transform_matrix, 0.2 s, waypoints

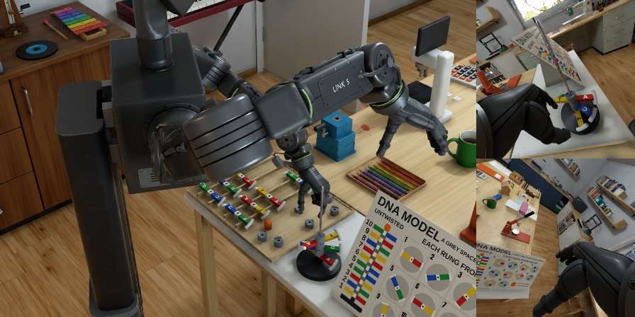R 462 -275 607, 0 0 -100, 100 0 0, 81, tips 13 -10 103, 18 89 104, 3 89 105, -11 90 102, -24 88 86. L 415 136 135, -19 -20 -96, -71 70 0, 26, tips 13 -13 105, 13 -66 106, 5 -36 62, -8 -34 54, -18 -32 50. Base. Camera 28 -1148 1266, 12 80 -58, 98 -18 -4
right matrix: -0.001 1.000 -0.003 0.462 1.000 0.001 0.002 -0.275 0.002 -0.003 -1.000 0.607; gripper: 0.081; thumb: 0.013 -0.010 0.103; index: 0.018 0.089 0.104; middle: 0.003 0.089 0.105; ring: -0.011 0.090 0.102; little: -0.024 0.088 0.086
left matrix: -0.672 -0.714 -0.194 0.415 -0.686 0.700 -0.198 0.136 0.277 0.000 -0.961 0.135; gripper: 0.026; thumb: 0.013 -0.013 0.105; index: 0.013 -0.066 0.106; middle: 0.005 -0.036 0.062; ring: -0.008 -0.034 0.054; little: -0.018 -0.032 0.050
base: 0.000 0.000 0.000

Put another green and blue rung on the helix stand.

right matrix: -0.001 1.000 -0.002 0.461 1.000 0.001 0.000 -0.274 0.000 -0.002 -1.000 0.608
left matrix: -0.462 -0.879 -0.113 0.371 -0.853 0.476 -0.216 0.208 0.244 -0.004 -0.970 0.132; index: 0.013 -0.067 0.106; ring: -0.008 -0.035 0.054; little: -0.018 -0.033 0.050
